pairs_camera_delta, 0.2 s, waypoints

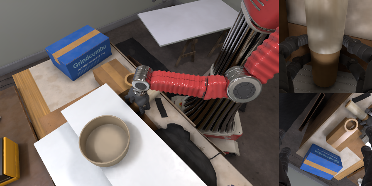R 80 -392 655, 0 59 81, -14 80 -58, 126, tips 18 -74 147, 18 74 147, -18 74 147, -18 -74 147. L -16 65 848, -12 51 85, 71 65 -29, 48, tips 18 31 146, 18 -33 146, -18 -30 146, -18 30 146. Camera 761, 0 -59 -81

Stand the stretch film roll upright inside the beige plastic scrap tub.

R: position x=+0 y=+0 z=+0 | L: position x=+8 y=-12 z=-19 rotation rx=-0.4 ry=-0.2 rz=+0.7 grip=-15 thumb thumb_x=+0 thumb_y=-32 thumb_z=-12 index index_x=+0 index_y=+45 index_z=-20 middle middle_x=+0 middle_y=+44 middle_z=-21 ring ring_x=+0 ring_y=-43 ring_z=-20
